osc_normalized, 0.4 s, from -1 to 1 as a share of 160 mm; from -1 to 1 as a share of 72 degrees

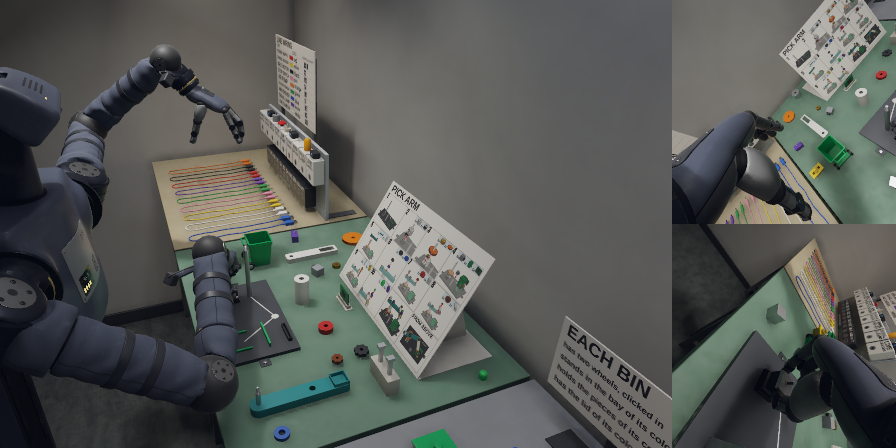R 369 214 42, 34 11 -93, -23 97 3, 12, tips 15 30 124, 15 67 125, 6 45 63, -10 43 56, -22 41 51. L 361 438 362, 0 0 -100, -100 10 0, 96, tips 15 12 123, 21 -106 124, 4 -106 125, -13 -107 122, -28 -104 102. Base. Camera 426 -872 788, 17 87 -47, 98 -18 1

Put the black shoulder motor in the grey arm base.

[0.000, 0.001, -0.013, 0.003, 0.000, 0.003, 1.00, 0.000, 0.000, 0.000, 0.000, 0.000, 0.000, 0.000, 0.000, 0.000, 0.000, 0.000, 0.000, 0.000, 0.000, 0.000, 0.000, 0.000, 0.000, 0.000, 0.000, 0.000, -1.00, 0.000, 0.000, 0.000, 0.000, 0.000, 0.000, 0.000, 0.000, 0.000, 0.000, 0.000, 0.000, 0.000, 0.000, 0.000, 0.000, 0.000, 0.000]
